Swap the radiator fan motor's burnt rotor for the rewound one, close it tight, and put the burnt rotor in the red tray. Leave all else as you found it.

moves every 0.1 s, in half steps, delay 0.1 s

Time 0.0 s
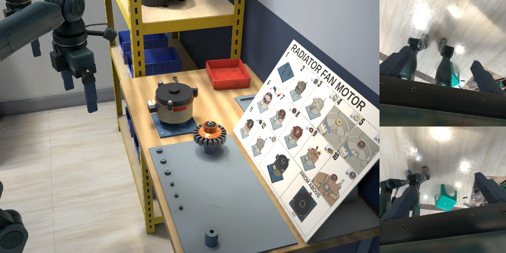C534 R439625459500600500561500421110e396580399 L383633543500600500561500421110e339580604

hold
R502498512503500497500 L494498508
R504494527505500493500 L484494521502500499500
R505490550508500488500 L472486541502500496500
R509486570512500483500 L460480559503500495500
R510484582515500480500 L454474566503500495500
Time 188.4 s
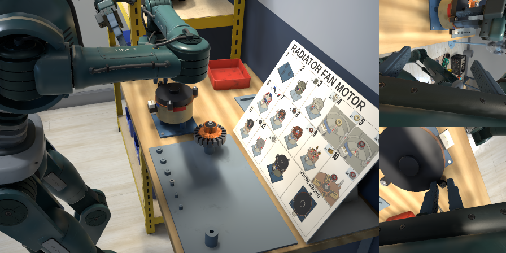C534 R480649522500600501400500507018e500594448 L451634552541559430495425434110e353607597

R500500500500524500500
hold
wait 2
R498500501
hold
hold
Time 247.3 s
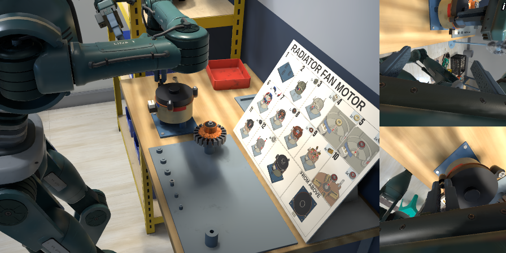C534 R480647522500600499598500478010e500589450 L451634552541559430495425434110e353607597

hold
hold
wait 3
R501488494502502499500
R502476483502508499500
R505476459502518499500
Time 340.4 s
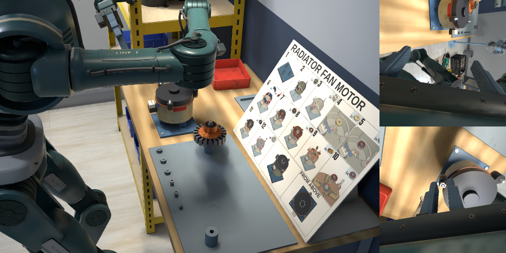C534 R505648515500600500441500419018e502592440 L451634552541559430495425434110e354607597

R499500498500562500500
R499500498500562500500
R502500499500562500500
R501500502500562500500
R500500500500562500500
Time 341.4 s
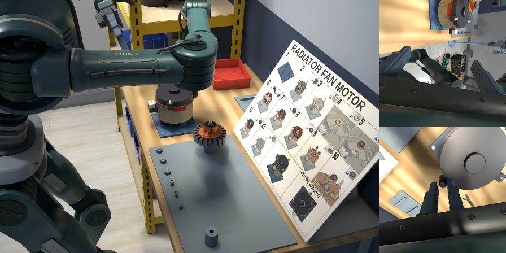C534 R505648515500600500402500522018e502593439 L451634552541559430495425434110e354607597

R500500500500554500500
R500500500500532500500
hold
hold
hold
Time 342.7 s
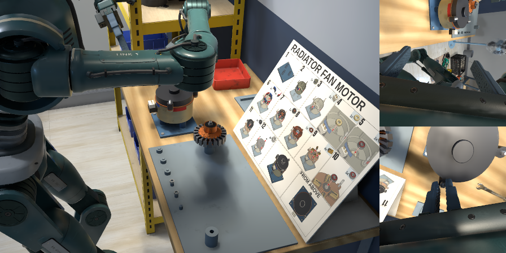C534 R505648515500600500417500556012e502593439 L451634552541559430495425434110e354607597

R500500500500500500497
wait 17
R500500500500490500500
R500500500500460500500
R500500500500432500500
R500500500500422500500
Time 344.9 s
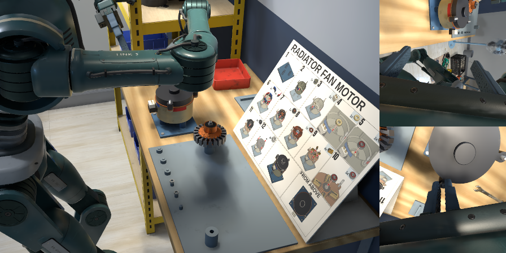C534 R505648515500600500410500545010e502593439 L451634552541559430495425434110e354607597

R501500502500420500500
R501500502500420500500
R501500502500420500500
R500500500500420500500
R500500500502420499500
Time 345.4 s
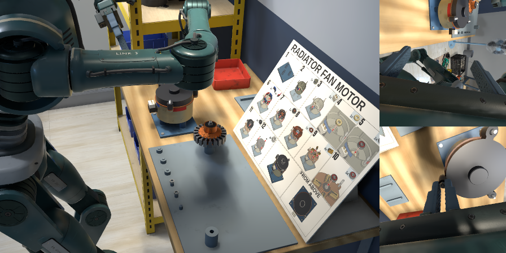C534 R505648515500600500404500472010e502592439 L451634552541559430495425434110e354607597

R500500500502420499500
R500500500500420500500
R500500500500420500500
R500500500500422500500
R500500500500420500500
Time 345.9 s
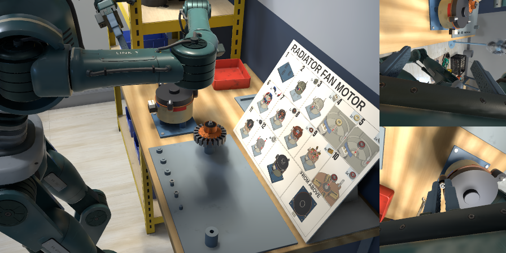C534 R505648515500600501448500414010e503592439 L451634552541559430495425434110e354607597

R500500500500420500500
R500500500500420500500
R500500500500420500500
R500500500499420498500
R500500500500420500500
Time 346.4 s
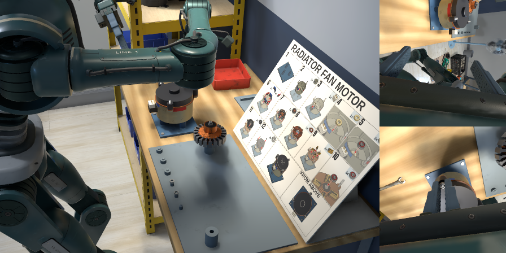C534 R505648515500600501520501402010e503591439 L451634552541559430495425434110e354607597

R500500500500420500500
R500500500500420500500
R500500500500430500500
R500500500500460500500
hold
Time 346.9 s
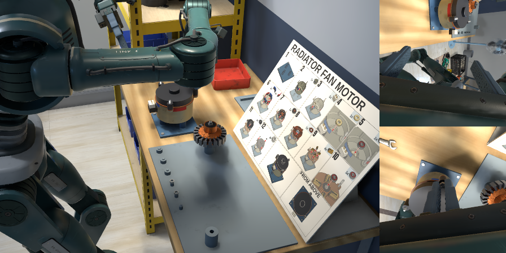C534 R505648515499600500580501440010e503591440 L451634552541559430495425434110e354607597

hold
R500500500500500500500
hold
R500498500
hold
R500496500
hold
R500500500
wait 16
R500500500500500500508
hold
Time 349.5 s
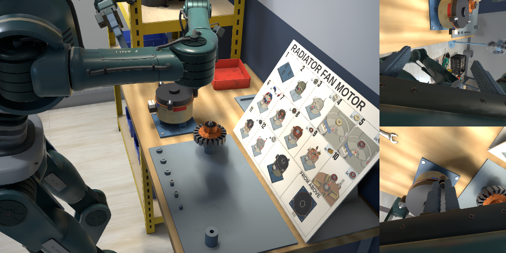C534 R505648515500600500583501445010e503591440 L451634552541559430495425434110e354607597

hold
hold
hold
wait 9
R500500500500510500500
R500500500500534500500
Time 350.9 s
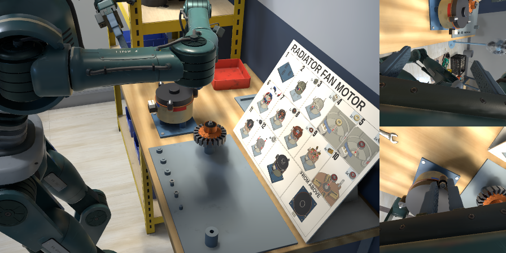C534 R505648515500600500583501444018e503591440 L451634552541559430495425434110e354607597

R500500500500554500500
R500500500500560500500
R500500500500562500500
R500500500500562500500
R499500498500562500500
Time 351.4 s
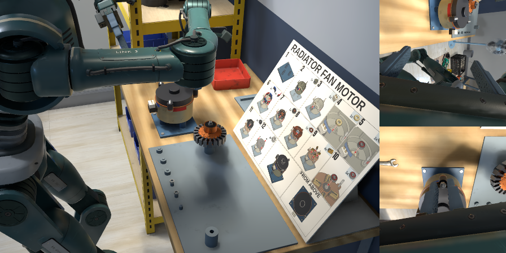C534 R505648515500600500545500411018e503591440 L451634552541559430495425434110e354607597

R499500498500562500500
R500500500500562500500
R500500500500562500500
R500500500500562500500
R500500500500562500500
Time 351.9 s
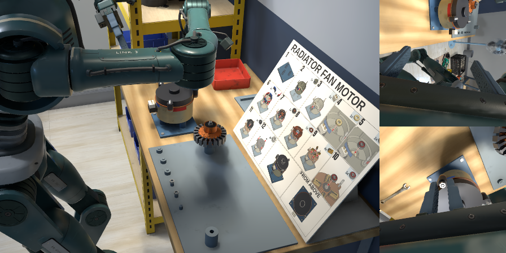C534 R505648515500600500489500401018e503592439 L451634552541559430495425434110e354607597

R500500500500562500500
R500500500500562500500
R500500500500562500500
R501500502500562500500
R501500502500562500500
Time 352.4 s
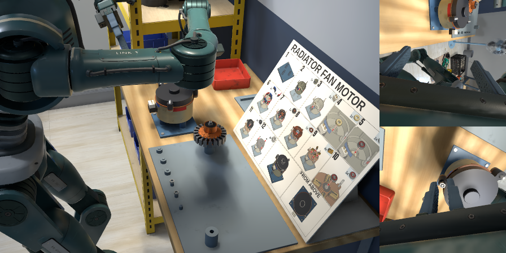C534 R505648515500600500436500423018e503592439 L451634552541559430495425434110e354607597

R500500500500564500500
R500500500500562500500
R500500500500562500500
R500500500500562500500
R500500500500562500500
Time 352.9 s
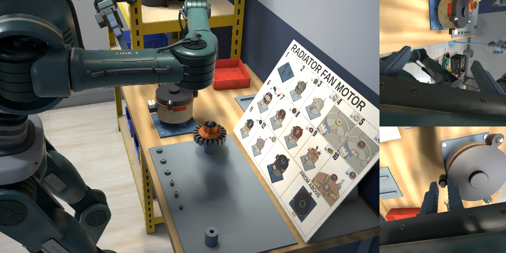C534 R505648515500600500404500471018e502592440 L451634552541559430495425434110e354607597

R499500498500562500500
R499500498500562500500
R500500500500562500500
R500500500500560500500
R500500500500562500500
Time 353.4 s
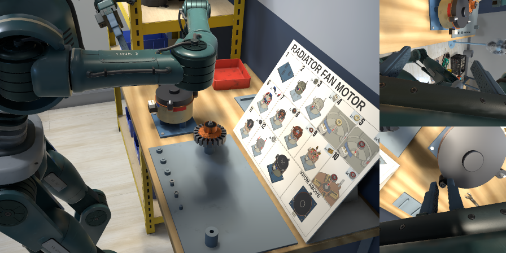C534 R505648515500600500404500528018e502593439 L451634552541559430495425434110e354607597

R500500500500554500500
R500500500500530500500
hold
hold
hold
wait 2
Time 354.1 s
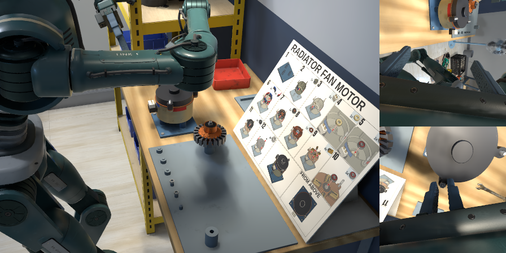C534 R505648515500600500417500556018e502593440 L451634552541559430495425434110e354607597

R501500502
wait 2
R500500500500500500495
hold
R500500500500500500496
hold
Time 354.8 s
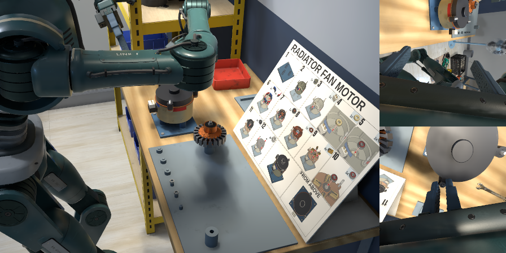C534 R505648515500600500417500555013e502593440 L451634552541559430495425434110e354607597

R500500500500500500497
hold
hold
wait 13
R500500500500488500500
R500500500500456500500
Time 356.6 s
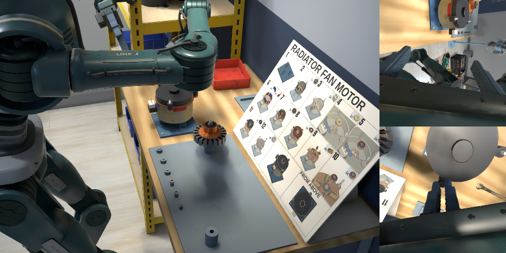C534 R505648515500600500417500555010e502593440 L451634552541559430495425434110e354607597

R500500500500430500500
R499500498500422500500
R499500498500420500500
R499500498500420500500
R500500500500420500500
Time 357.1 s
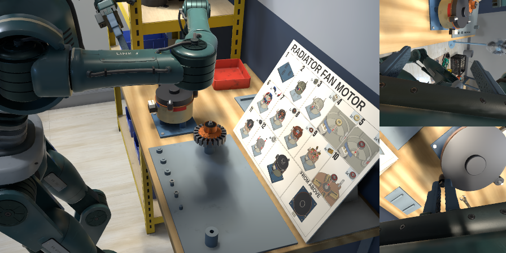C534 R505648515500600500400500501010e502593440 L451634552541559430495425434110e354607597

R500500500500420500500
R500500500500420500500
R500500500500420500500
R500500500500420500500
R500500500500420500500
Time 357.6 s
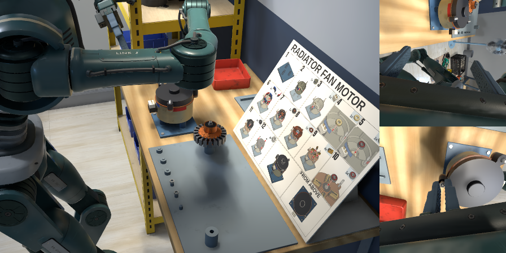C534 R505648515500600501426500432010e503592439 L451634552541559430495425434110e354607597

R500500500500420500500
R500500500500420500500
R500500500500420500500
R500500500500420500500
R500500500500420500500
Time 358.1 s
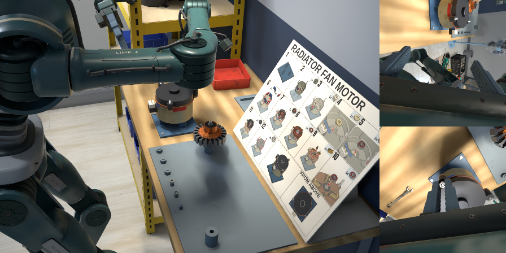C534 R505648515500600500492500400010e503592439 L451634552541559430495425434110e354607597

R500500500500420500500
R500500500500420500500
R500500500500418500500
R500500500500420500500
R500500500500432500500
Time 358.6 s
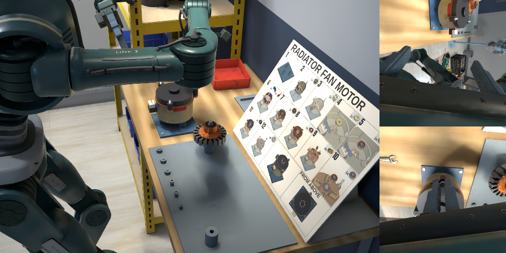C534 R505648515499600500562500421010e503591440 L451634552541559430495425434110e354607597

R500500500500462500500
hold
hold
R500500500500500500500
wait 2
R500498500
hold
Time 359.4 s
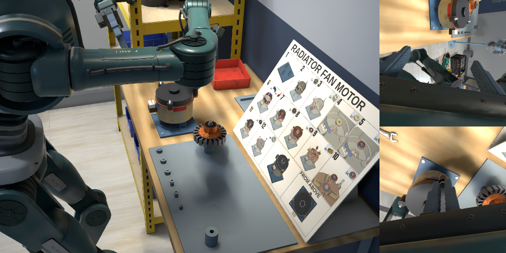C534 R505648515499600500584500445010e503591440 L451634552541559430495425434110e354607597

R499498498
R499498498
hold
hold
R500498500
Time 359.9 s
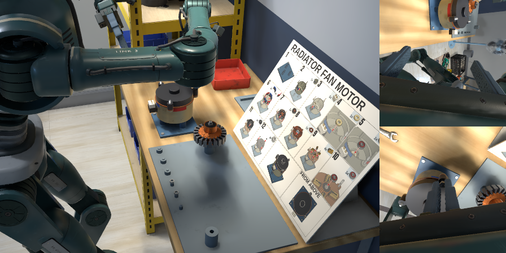C534 R505647514499600500584500445010e503591439 L451634552541559430495425434110e354607597

hold
hold
R501498502
hold
hold
hold
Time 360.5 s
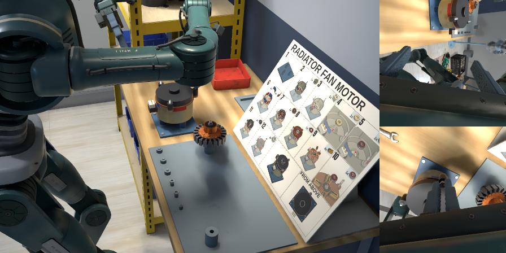C534 R505647515499600500584500445010e503591440 L451634552541559430495425434110e354607597

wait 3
R499486496
R498474488500502500500
R493470467500510497500
R490478444502516499500
R487488428500518500500
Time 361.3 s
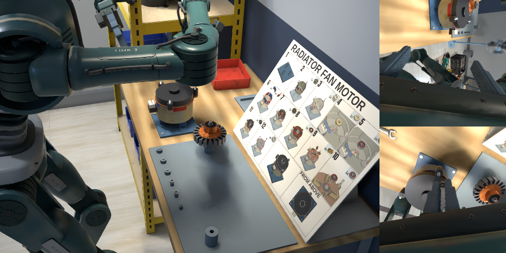C534 R504642510501600500581500441010e503588436 L451634552541559430495425434110e354607597

R485498422498518501500
R485498419498518501500
R487496418500518500500
R490496418500518500500
R490498415498520501500
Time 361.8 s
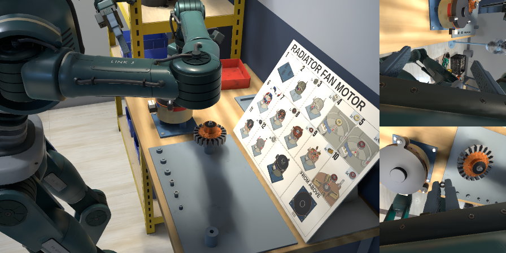C534 R501641488501600501570500429010e504588415 L451634552541559430495425434110e354607597

R490504415498520501500
R490512415498518501500
R491520420498518501500
R492528421498518501500
R493534423500516500500
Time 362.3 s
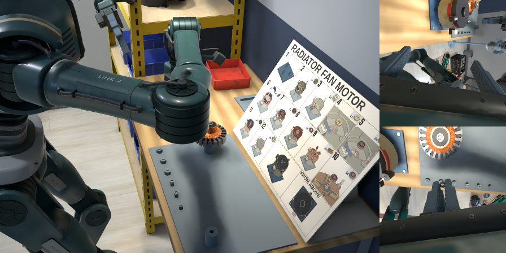C534 R498643466500600500556500417010e498589393 L451634552541559430495425434110e354607597

R492536424500516500500
R493536423500516500500
R494536420498516501500
R497534420498516501500
R498532422500518500500
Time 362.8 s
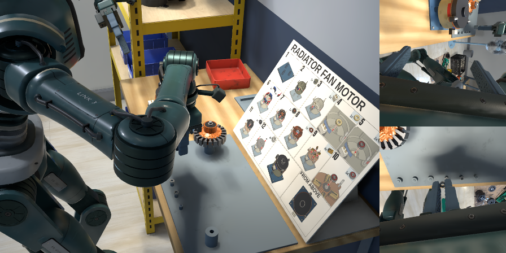C534 R497653445500600500543500410010e485593373 L451634552541559430495425434110e354607597

R499530420500518500500
R501532422500516500500
R502538439500512500500
R502542455499510498500
R501538473499506498500
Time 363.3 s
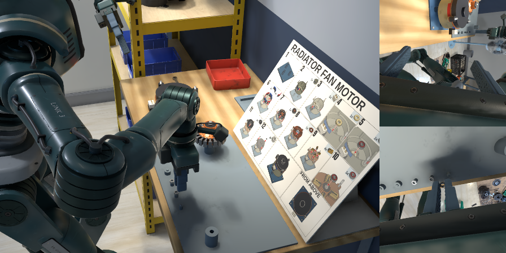C534 R497663426500600500530500405010e469593358 L451634552541559430495425434110e354607597

R500534484
R499526496
R500516500
hold
hold
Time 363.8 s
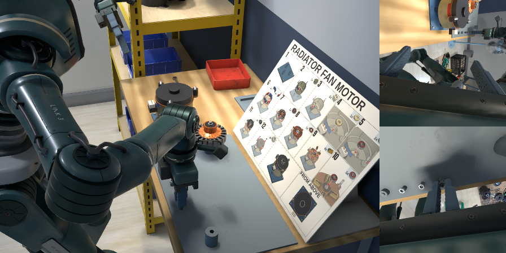C534 R497670423500600500528500404010e467594357 L451634552541559430495425434110e354607597

hold
R501500502
R501502502
R501504502
R501504502
R503504503
hold
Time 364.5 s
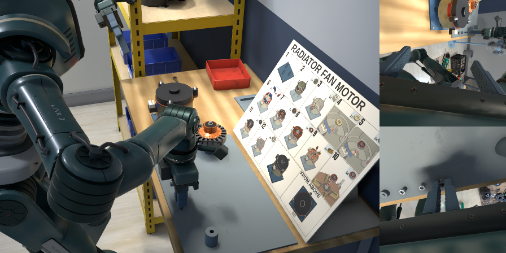C534 R497670423501600500528500404010e467595357 L451634552541559430495425434110e354607597

R500504503
hold
R500504500
R500504500
R498504501
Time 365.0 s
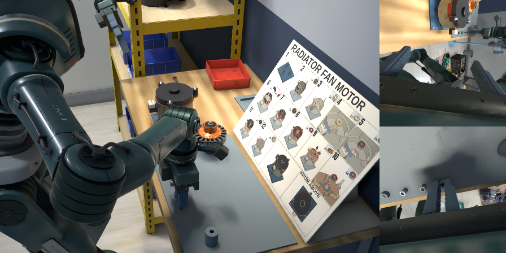C534 R497671424501600500528500404010e468595358 L451634552541559430495425434110e354607597

R500500500
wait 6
R498500501
hold
R499500498
R500502497500500503500
hold
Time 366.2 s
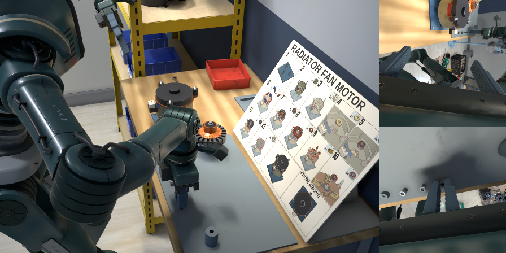C534 R497671424501600500528500404010e468595358 L451634552541559430495425434110e354607597

R500502500500500500500
hold
R502504499
hold
R500500500
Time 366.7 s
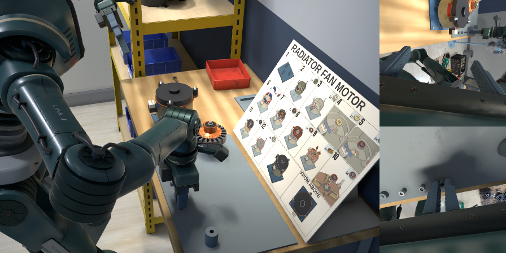C534 R497671424500600500528500404010e468595358 L451634552541559430495425434110e354607597

hold
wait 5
R500502500
R500504500
hold
R500504500
